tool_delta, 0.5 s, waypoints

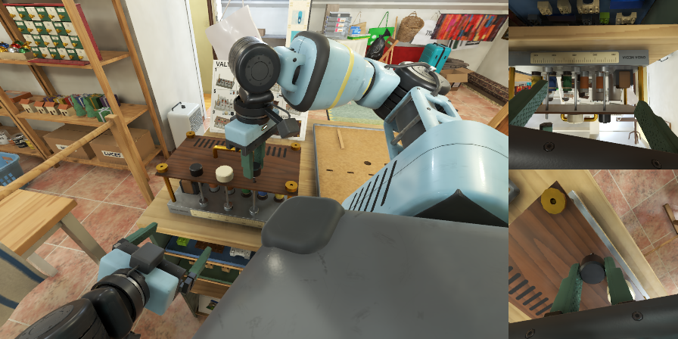R -1 295 358, 0 100 0, -58 0 -82, 28. L -148 372 226, 21 45 87, -92 -20 33, 110. Base. Head -55 40. Camera 1326, 0 64 77, 100 0 0

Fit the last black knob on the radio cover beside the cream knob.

R500500503500500500492 L500500500 B500499500 E500500
